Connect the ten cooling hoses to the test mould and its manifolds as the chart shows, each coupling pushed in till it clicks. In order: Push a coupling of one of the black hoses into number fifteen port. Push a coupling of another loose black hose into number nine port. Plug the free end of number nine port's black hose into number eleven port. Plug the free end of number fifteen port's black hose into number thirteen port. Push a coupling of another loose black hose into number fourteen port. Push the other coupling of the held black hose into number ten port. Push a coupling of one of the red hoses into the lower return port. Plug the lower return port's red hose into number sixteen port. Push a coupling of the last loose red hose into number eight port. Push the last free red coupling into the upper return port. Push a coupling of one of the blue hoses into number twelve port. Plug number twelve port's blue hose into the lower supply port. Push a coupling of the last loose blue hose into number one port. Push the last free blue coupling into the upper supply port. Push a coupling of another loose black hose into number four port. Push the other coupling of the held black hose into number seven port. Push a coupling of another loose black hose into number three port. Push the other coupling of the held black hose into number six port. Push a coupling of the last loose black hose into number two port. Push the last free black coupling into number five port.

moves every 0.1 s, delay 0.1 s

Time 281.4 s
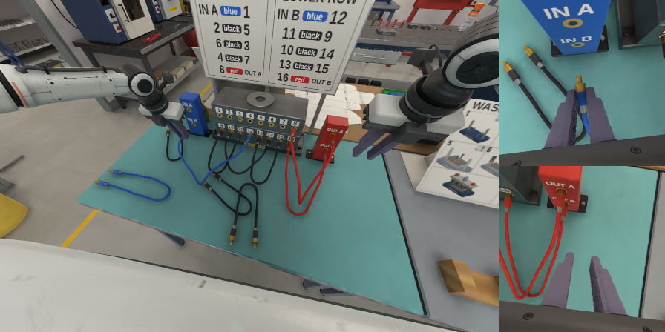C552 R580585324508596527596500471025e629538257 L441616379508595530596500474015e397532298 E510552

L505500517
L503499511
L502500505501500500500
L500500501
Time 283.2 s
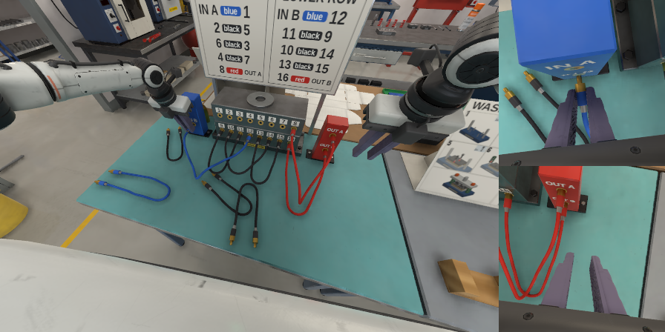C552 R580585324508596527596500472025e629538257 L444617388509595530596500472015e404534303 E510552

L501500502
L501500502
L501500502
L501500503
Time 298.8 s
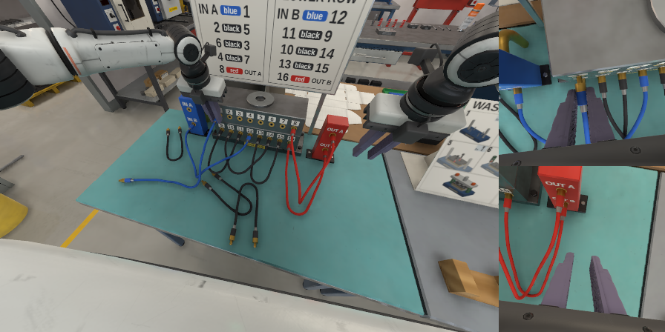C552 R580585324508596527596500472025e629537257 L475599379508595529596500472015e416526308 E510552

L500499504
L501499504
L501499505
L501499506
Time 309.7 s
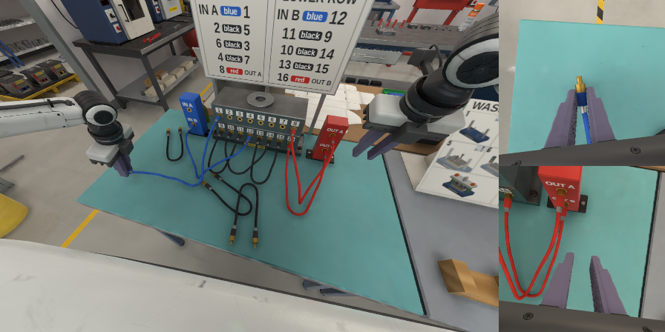C552 R580585324508596527596500472025e629538257 L399620338469595503512500599015e378534277 E510552

L511487514500518500500
L511488514500518500500
L510488515500517500500e502493503
L510487515501517500500
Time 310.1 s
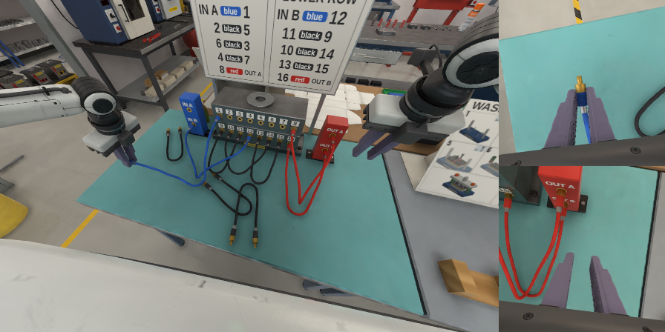C552 R580585324508596527596500472025e629537257 L404614344472595511538501592015e379532278 E510552

L510487515501517500500
L510487514500518500500
L511488514500518500500
L512489514500517500500
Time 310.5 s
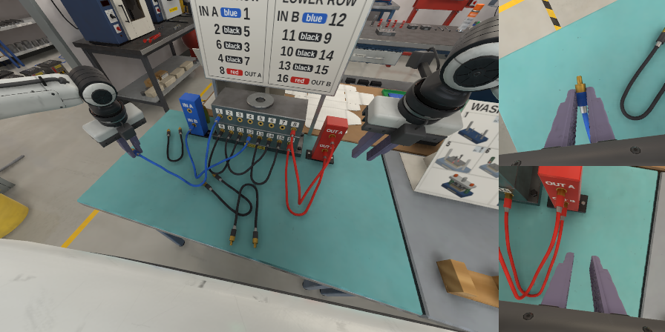C552 R580586324508596527596500472025e629538257 L408609350476595519562500579015e380531279 E510552

L513490513500517500500
L515492512500518500500
L515493511500518500500
L515494511500517500500e503495503
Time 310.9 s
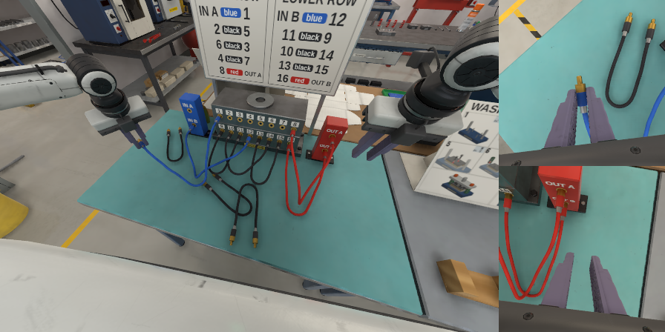C552 R580586324508596527596500472025e629538257 L414605356481595525581500559015e381530281 E510552

L516494511500517500500
L517494511500518500500
L517495510500518499500
L517496510500517499500
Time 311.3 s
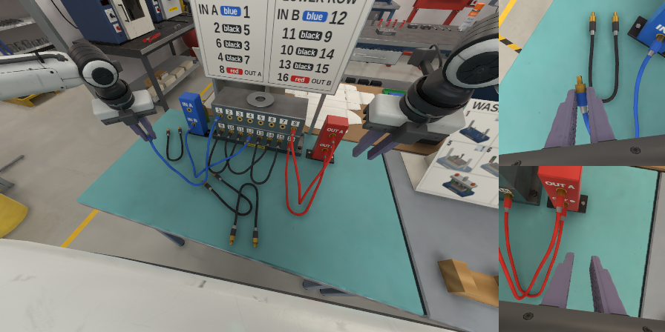C552 R580585324508596527596500471025e629538257 L421602360489595529594500535015e383528283 E510552

L517496511501517500500
L517496511501518500500
L518496512500518500500
L519496513500517500500e510495511
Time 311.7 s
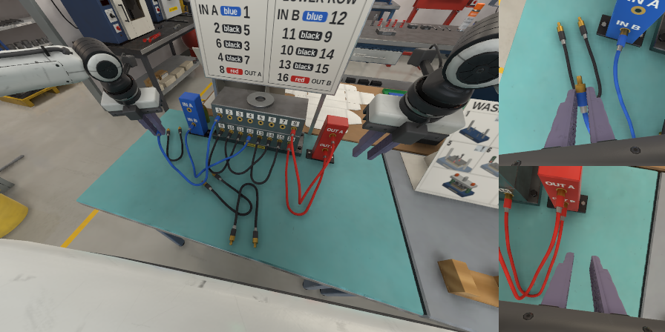C552 R580585324508596527596500471025e629538257 L428600365497595531600500509015e385527286 E510552

L519497517500517500500
L519498520500516500500
L518500523500514500500
L517500526501513500500
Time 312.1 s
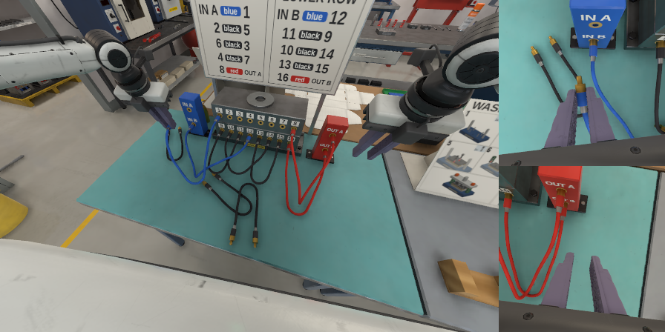C552 R580585324508596527596500471025e629538257 L437599373505595530599500484015e392526293 E510552

L514500525501509500500
L511499522501505500500
L507499516
L504499510500501500500
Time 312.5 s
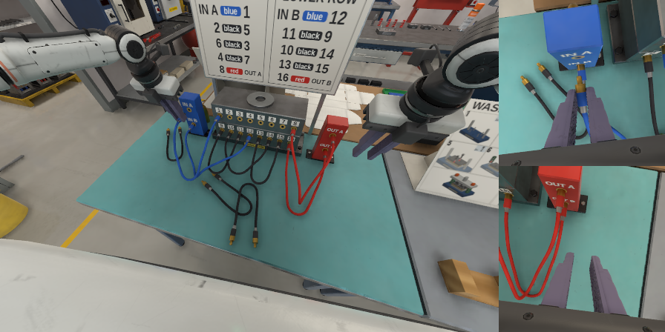C552 R580585324508596527596500471025e629538257 L443599383508595530596500472015e400527300 E510552

hold
L500500501
hold
hold
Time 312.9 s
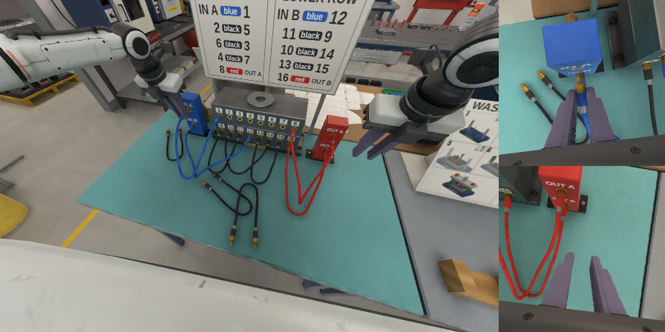C552 R580585324508596527596500472025e629538257 L443599385509595529596500472015e401527300 E510552

hold
L500500500
L501500502
L501501503
L501501503
L501500503
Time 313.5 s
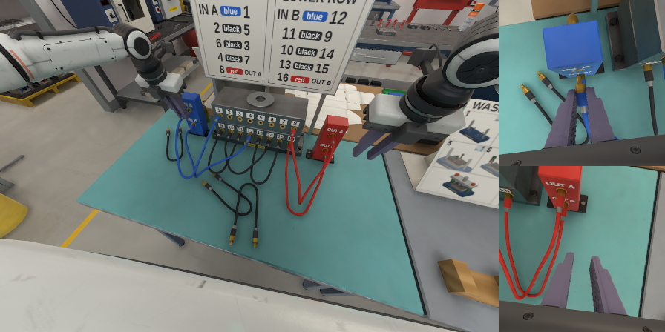C552 R580585324508596527596500472025e629538257 L444599386508595529596500472015e402528301 E510552

L501500503
L501500502e502497501
L501500502
L501499502
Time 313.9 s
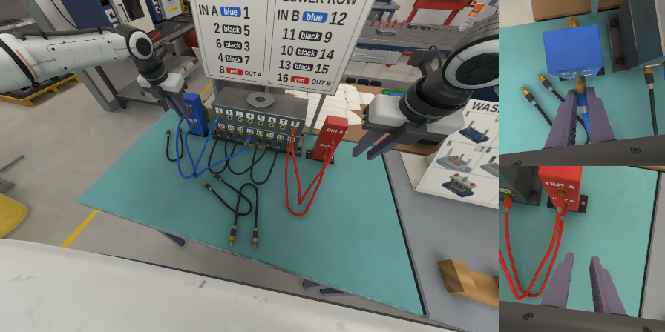C552 R580585324508596527596500472025e629538257 L444600387509595530596500472015e403528302 E510552

L500500502
L500500502
L501500502
L501499502
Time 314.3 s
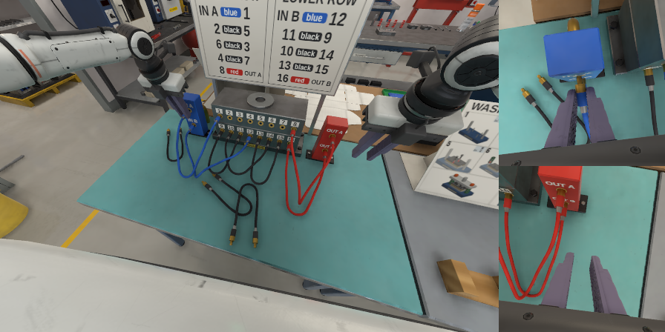C552 R580586324508596527596500472025e629538257 L444600388509595529596500472015e404528302 E510552

L501500502
L501500503
L501500503
L501500504
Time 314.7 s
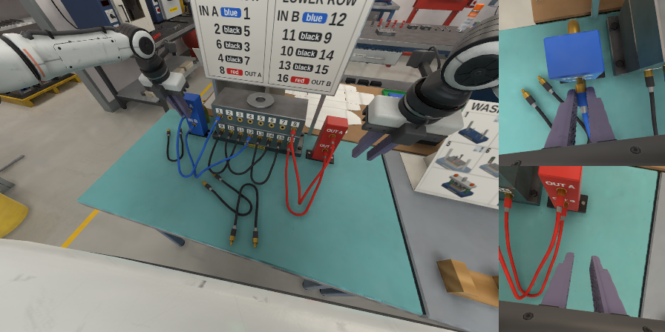C552 R580585324508596527596500471025e629538257 L444600389508595529596500472015e405528303 E510552

L501500504
L501500504
L501500504
L501500505
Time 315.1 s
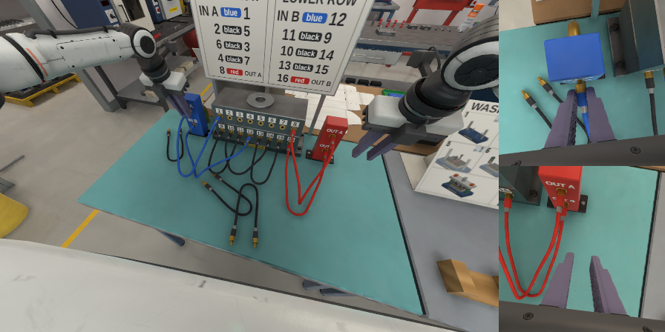C552 R580585324508596528596500472025e629538257 L445600390508595529596500472015e406528304 E510552

hold
L502500506
hold
L502500507
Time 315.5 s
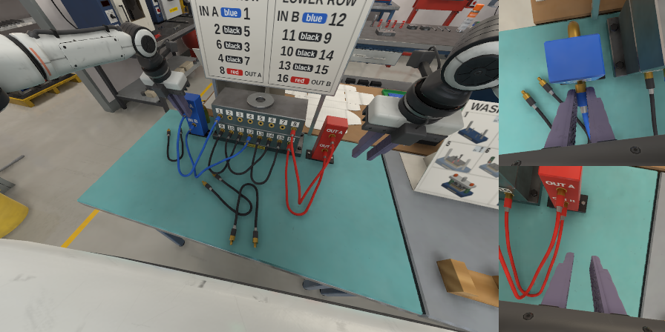C552 R580585324508596528596500472025e629538257 L445600390508596528596500472015e406528305 E510552

L502500508
L502500508
L503500509
hold
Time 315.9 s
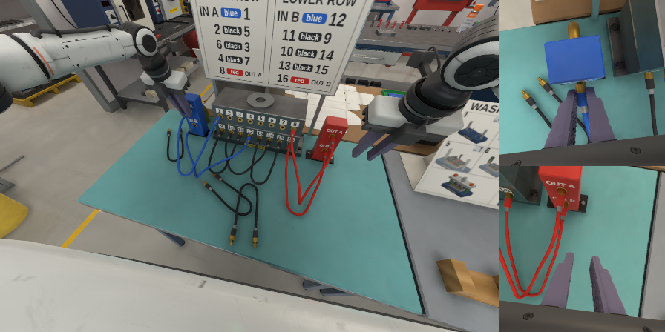C552 R580585324508596528596500472025e629538258 L445600391508596528596500472015e408528305 E510552

L503500509
hold
hold
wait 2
L501500503
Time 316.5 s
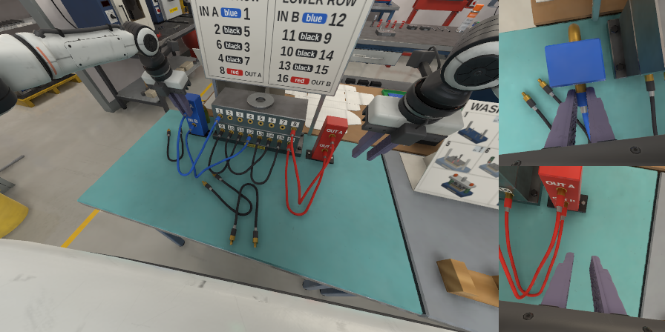C552 R580585324508596528596500472025e629538258 L445600391508596528596500472015e408529306 E510552

L500500500
L500500498
L500500497
L500500497
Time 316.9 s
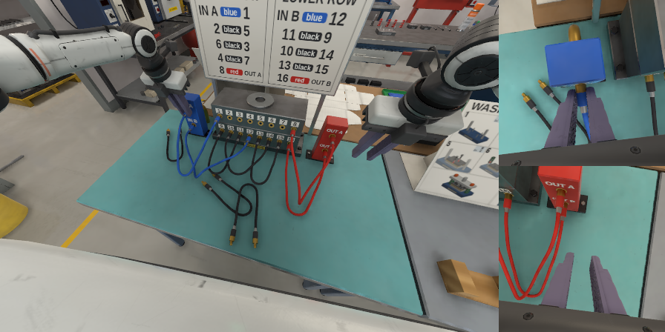C552 R580586324508596527596500472025e629538257 L445600390508595530596500472015e406528304 E510552

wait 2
L500500498499500500515
L500500499499500500510
hold
L500500499500501500500
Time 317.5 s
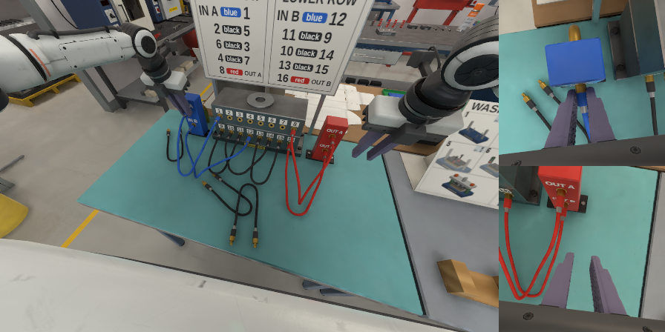C552 R580586324508596527596500471025e629538257 L445600391508595530596500472015e406528304 E510552

hold
hold
hold
hold
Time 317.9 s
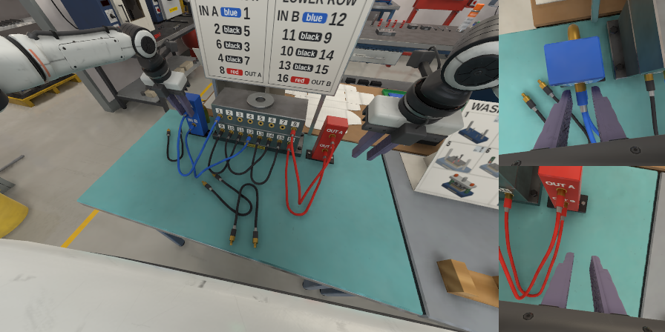C552 R580586324508596527596500472025e629538257 L445600390509595530596500471030e406529304 E510552

L500500500500500500505
hold
hold
L500496499
L499490497
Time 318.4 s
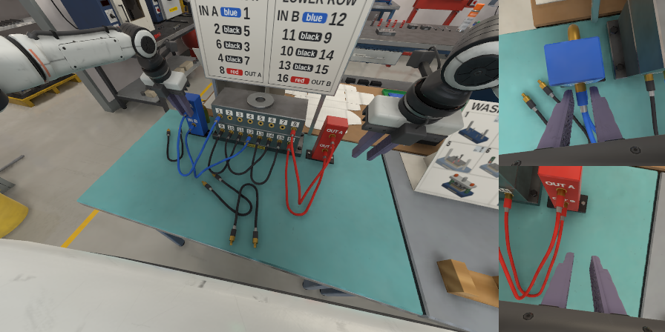C552 R580586324508596527596500472025e629538257 L445599390509595530596500471025e406528304 E510552

L498483494
L499478489500501500500e492488492
L501478481500505500500
L503480473499508500500
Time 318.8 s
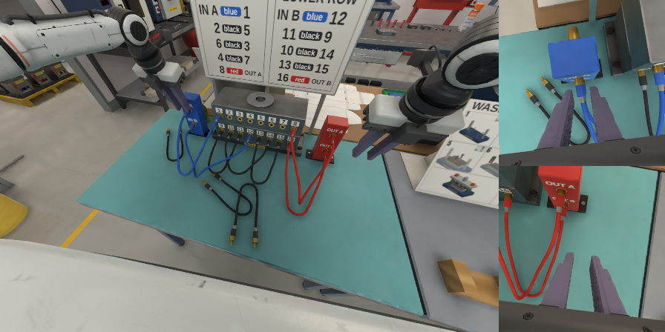C552 R580585324508596527596500472025e629538257 L445590385510595530595501468025e401523300 E510552

L506485467499511500500
L509491465500513500500
L512496467499514500500
L513498471499516500500e489499490
